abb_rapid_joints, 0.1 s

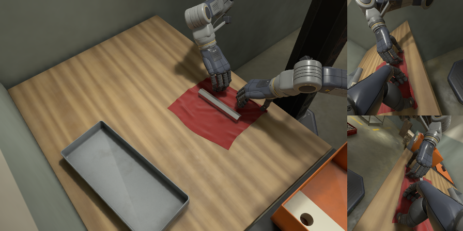R joints 39 33 -61 96 61 -88 -51, 420 -63 835, 0 0 -100, 8 100 0, 45, tips 15 17 124, 21 77 125, 4 77 125, -13 77 122, -28 79 109. L joints 60 50 -92 107 68 -67 -30, 397 90 836, 0 0 -100, -30 95 1, 45, tips 15 -17 125, 21 -77 125, 4 -77 125, -12 -77 122, -28 -79 109. Torso joints 554. Base. Camera 927 405 1574, -32 -49 -81, -80 60 -5
T_ROB_R: MoveAbsJ [38.7,33.2,-60.7,96.4,60.6,-88.3,-50.6], vmax, fine, tool0;
T_ROB_R: g_MoveTo 45.0;
T_ROB_R: Set_thumb [14.7,16.7,124.2];
T_ROB_R: Set_index [20.8,76.5,125.3];
T_ROB_R: Set_middle [3.9,76.9,125.0];
T_ROB_R: Set_ring [-12.9,77.2,121.9];
T_ROB_R: Set_little [-27.7,79.3,109.1];
T_ROB_L: MoveAbsJ [59.7,49.6,-91.7,106.9,68.4,-67.4,-30.1], vmax, fine, tool0;
T_ROB_L: g_MoveTo 45.1;
T_ROB_L: Set_thumb [15.1,-16.6,124.8];
T_ROB_L: Set_index [20.9,-76.8,125.4];
T_ROB_L: Set_middle [4.5,-76.6,125.0];
T_ROB_L: Set_ring [-12.2,-76.8,121.6];
T_ROB_L: Set_little [-27.9,-79.0,108.9];
Set_torso [554.3];
Set_base [0.0,0.0,0.0];

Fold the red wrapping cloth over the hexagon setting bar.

T_ROB_R: MoveAbsJ [38.3,33.1,-60.7,95.8,60.5,-87.9,-50.7], vmax, fine, tool0;
T_ROB_R: g_MoveTo 35.7;
T_ROB_R: Set_thumb [14.7,21.7,124.3];
T_ROB_R: Set_index [20.8,71.6,125.3];
T_ROB_R: Set_middle [3.9,72.9,124.9];
T_ROB_R: Set_ring [-12.9,71.3,121.8];
T_ROB_R: Set_little [-27.7,74.4,109.1];
T_ROB_L: MoveAbsJ [59.4,49.3,-91.9,106.5,68.0,-67.0,-30.2], vmax, fine, tool0;
T_ROB_L: g_MoveTo 35.5;
T_ROB_L: Set_thumb [15.0,-21.4,124.3];
T_ROB_L: Set_index [20.9,-71.9,125.4];
T_ROB_L: Set_middle [4.5,-71.6,125.0];
T_ROB_L: Set_ring [-12.2,-71.9,121.6];
T_ROB_L: Set_little [-27.9,-73.3,109.0];
